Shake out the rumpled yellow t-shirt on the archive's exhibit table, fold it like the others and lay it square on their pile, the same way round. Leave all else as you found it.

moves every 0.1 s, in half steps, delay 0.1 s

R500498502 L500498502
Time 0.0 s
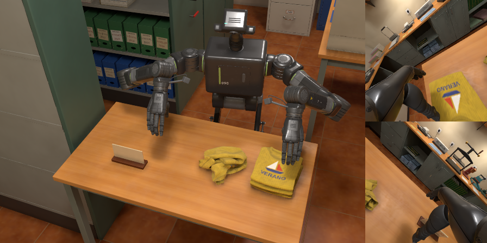C540 R467762558500600500479500402096t515488623i521606624m504606625r487607622l472604602e424752632 L586772523500600500521500598096t515512623i521394624m504394625r487393622l472396602e649766580

R513500501t500506501i500494501m500494500r500494500l500496502
R533502500t500511501i500489501m500488500r500488500l500491504
R562508499t500508501i500493501m500488500r500489500
R586516500t500506500i500495500m500495500r500495500
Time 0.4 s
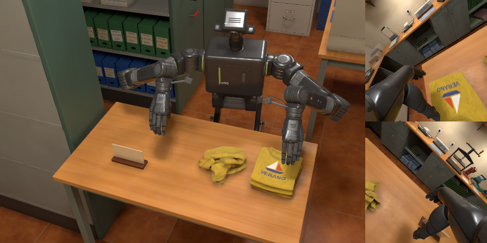C540 R472763558500600500479500402084t515497624i521596626m504596625r487596622l472597606e426752629 L586772523500600500521500598096t515512623i521394624m504394625r487393622l472396602e649766580

R601528500t500505501r500498500l500498501
R607538501t500516501i500491501m500497500
R604548504t500502500i500499500m500499500
R596552506t500509500i500496500m500497500e541498455
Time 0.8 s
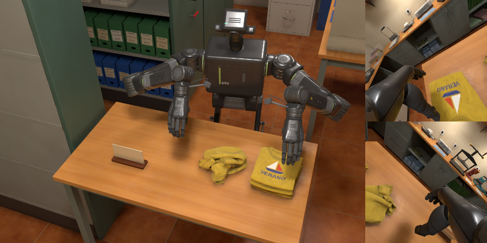C540 R490769557500600500479500402070t515507625i521591626m504593625r488594622l472595607e432753620 L586773523500600500521500598096t515512623i521394624m504394625r487393622l472396602e649766580

R586560508t500492499i500503499m500501500l501498501e536500462
R576564508
R566572511m500501500
R556580511l500501500
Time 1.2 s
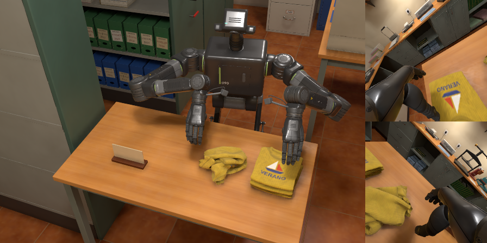C540 R508783559500600500479500402077t515501624i521593625m504594625r488594622l473593608e441756611 L586773523500600500521500598096t515512623i521394624m504394625r487393622l472396602e649766581

R544574510
R529560509
R516536506l500501500
R505516505
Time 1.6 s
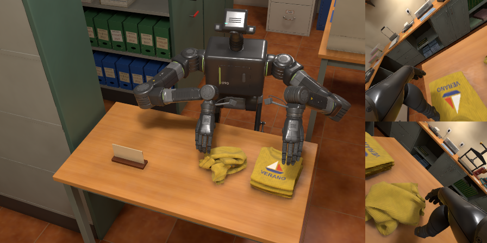C540 R514795560500600500479500402078t515500624i521593625m504594625r488594622l472594607e445761608 L586773523500600500521500598096t515512623i521394624m504394625r487393622l472396602e649766580

hold
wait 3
R499496502
R497494503
hold
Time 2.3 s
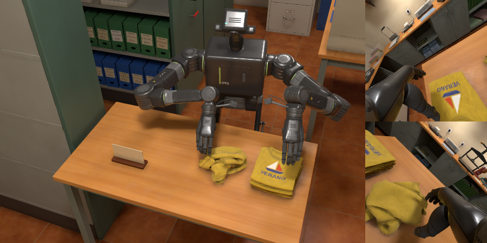C540 R515796560500600500479500402078t515500624i521593625m504594625r488594622l473594608e445762608 L586773523500600500521500598096t515512623i521394624m504394625r487393622l472396602e649766580

hold
hold
R499512506t500503500i500496500m500497500r500497500l500496501
R498524511t500505500i500494500m500495500r500495500l500495502
R497534513t500505500i500494500m500495500r500495500l500495501
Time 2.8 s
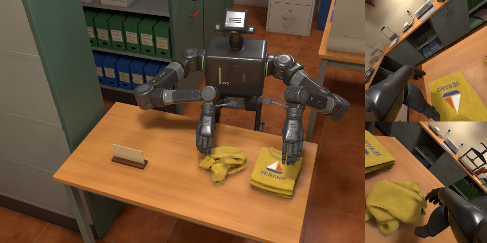C540 R514796560500600500479500402077t515500624i521592625m504593625r488594622l473592608e445762608 L586773523500600500521500598096t515512623i521394624m504394625r487393622l472396602e649766580

R495532514t500505500i500495500m500495500r500495500
R497534513t500505500m500495500r500495500
R497530513t500505500i500497500m500499500r500493500l500497500
R498518509t501517499i500491500m500496499r500493500l500495500
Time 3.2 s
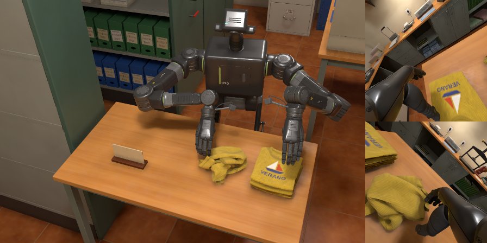C540 R514804563500600500479500402063t515508624i521585625m504586625r488586622l473587609e443767610 L586773523500600500521500598096t515512623i521394624m504394625r487393622l472396602e649766580

Rt500503500i500498500m500499500r500498500l500499500
Rt500497500i500502500r500503500l500503500
hold
Rr500502500
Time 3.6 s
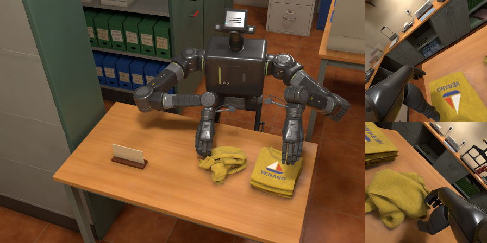C540 R514805564500600500479500402057t515512624i521583625m504585625r488584622l473586609e443767610 L586773523500600500521500598096t515512623i521394624m504394625r487393622l472396602e649766580

hold
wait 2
R500500502
R500504502
R499508502
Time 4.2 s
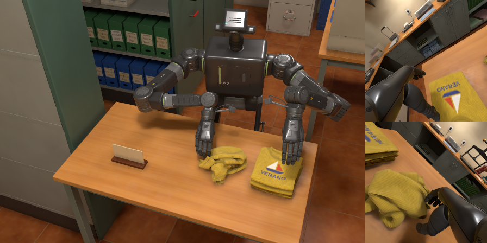C540 R514806563500600500479500402060t515509624i521584625m504585625r488585622l473587609e443767610 L586773523500600500521500598096t515512623i521394624m504394625r487393622l472396602e649766581

R499510502
R499510502
R499510502
R499510502
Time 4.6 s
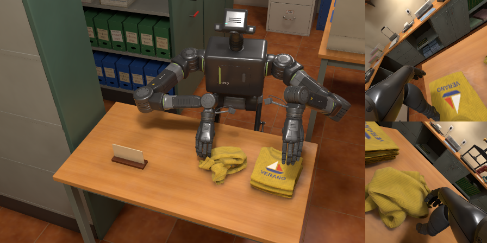C540 R514808564500600500479500402060t515509624i521584625m504585625r488585622l473587609e443768611 L586773523500600500521500598096t515512623i521394624m504394625r487393622l472396602e649766581

R499510502
R500510502
R500508502
R500508502
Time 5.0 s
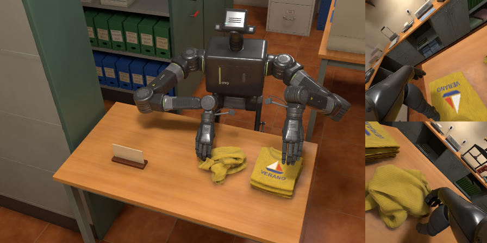C540 R514810564500600500479500402060t515509624i521584625m504585625r488585622l473587609e443770611 L586773523500600500521500598096t515512623i521394624m504394625r487393622l472396602e649766581

R499510502
R499510502
R498510500
R498510500
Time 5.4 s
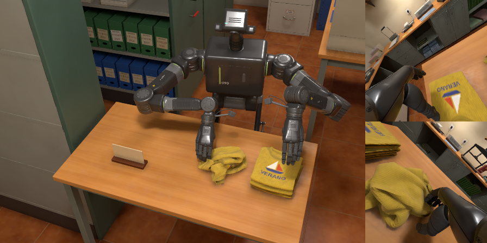C540 R514812563500600500479500402060t515509624i521584625m504585625r488585622l473587609e443771611 L586773523500600500521500598096t515512623i521394624m504394625r487393622l472396602e649766581

R499510502
R499510502
R499512502500500500500
R499498502
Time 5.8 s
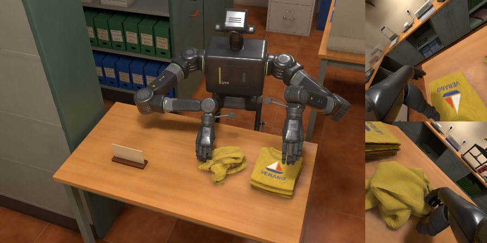C540 R514813563500600499479499402060t515509624i521584625m504585625r488585622l473587609e443771612 L586772523500600500521500598096t515512623i521394624m504394625r487393622l472396602e649766581

Ri500501501
hold
hold
hold
hold
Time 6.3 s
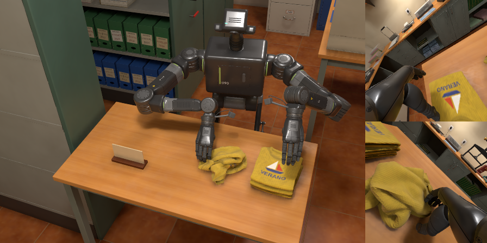C540 R514813563500600499479499402060t515509624i521584626m504585625r488585622l473587609e443771611 L586773523500600500521500598096t515512623i521394624m504394625r487393622l472396602e649766580

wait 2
Rt500505500i500497500m500496500r500496500l500496500
Rm500495500r500495500
Rt500505500i500497500m500495500r500495500l500496500
Rt500504500i500496500m500495500r500495500l500496500
